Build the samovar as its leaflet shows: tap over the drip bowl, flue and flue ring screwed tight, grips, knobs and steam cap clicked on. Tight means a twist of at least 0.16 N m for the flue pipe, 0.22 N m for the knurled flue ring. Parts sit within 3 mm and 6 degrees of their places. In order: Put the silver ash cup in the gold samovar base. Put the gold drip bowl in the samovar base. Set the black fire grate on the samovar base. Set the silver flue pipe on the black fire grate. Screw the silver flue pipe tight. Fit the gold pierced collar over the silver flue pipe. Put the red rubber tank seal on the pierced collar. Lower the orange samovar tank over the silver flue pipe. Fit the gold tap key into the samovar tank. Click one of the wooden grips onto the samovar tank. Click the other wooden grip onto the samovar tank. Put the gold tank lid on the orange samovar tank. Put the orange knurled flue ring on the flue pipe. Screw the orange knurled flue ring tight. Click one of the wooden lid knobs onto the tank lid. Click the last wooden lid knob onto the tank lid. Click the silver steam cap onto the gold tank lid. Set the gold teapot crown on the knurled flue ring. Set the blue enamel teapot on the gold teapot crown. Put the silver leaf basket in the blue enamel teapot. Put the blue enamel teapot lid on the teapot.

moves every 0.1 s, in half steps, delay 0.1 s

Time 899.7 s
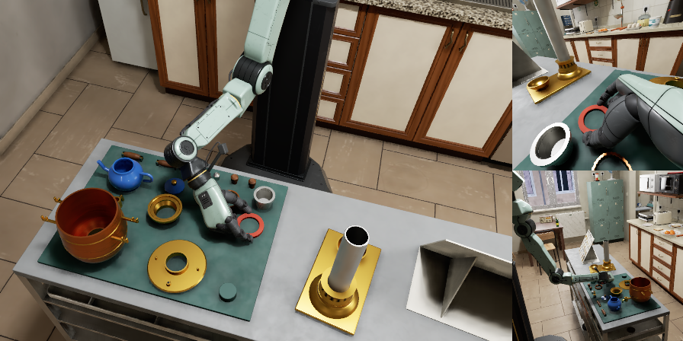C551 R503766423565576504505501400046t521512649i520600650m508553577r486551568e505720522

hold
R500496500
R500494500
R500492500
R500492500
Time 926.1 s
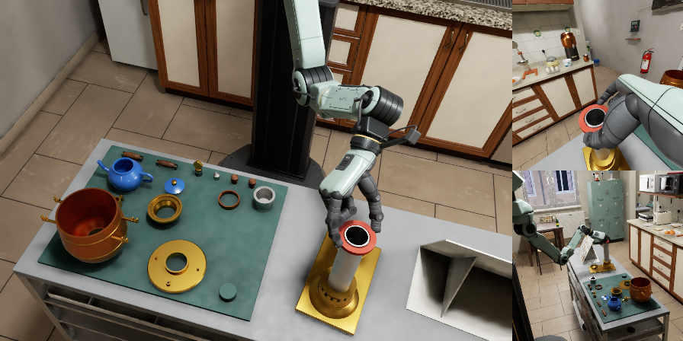C551 R558699375524576440409496458048t519511648i520602650m508554576r486552567e545706495

R499506502494500498500
R499510504493500497500
R499510502493498497500
R500510500495500496500
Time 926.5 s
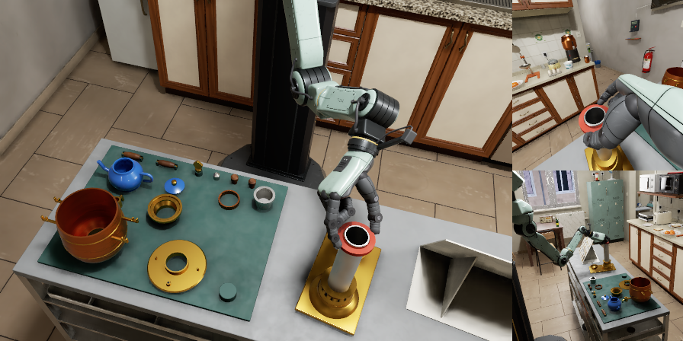C551 R558701375526573437409495458048t519511648i520602650m508554576r486552567e544708498

R500512500497500497500
R500514500
R500514500
R500514500
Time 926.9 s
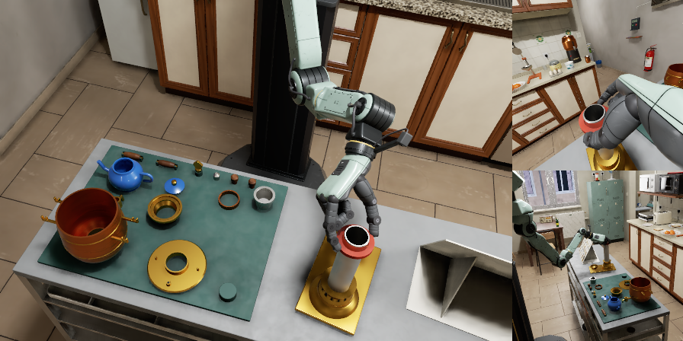C551 R558703375527572436409496458048t519511648i520602650m508554576r486552567e544709499

R500514500
R500514500
R500512500
R500512500
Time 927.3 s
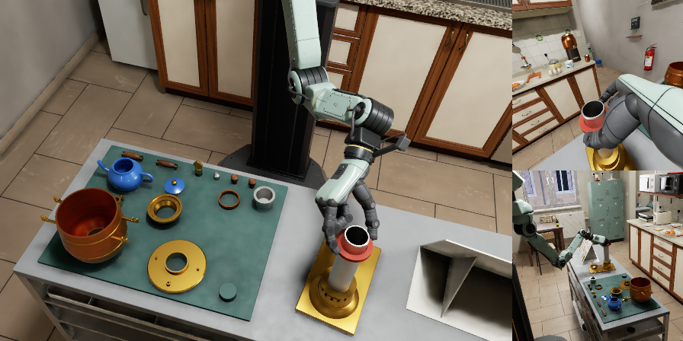C551 R558706375527572436409496458048t519511648i520602650m508554576r486552567e543710501

R502508501
R502506501
hold
hold
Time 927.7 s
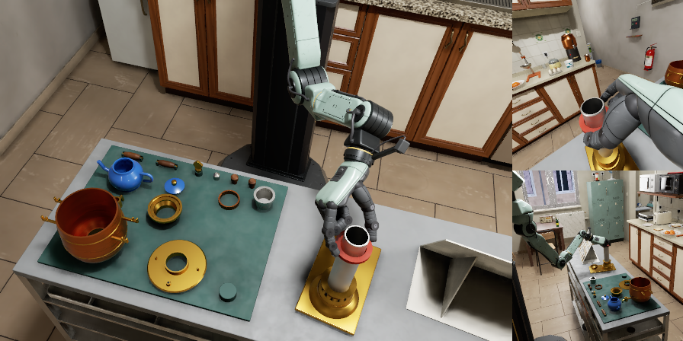C551 R558708375527572436409496458047t519512648i520602650m508554576r486552567e543710501

hold
R500502500
R500506500
R500512500
R501518498
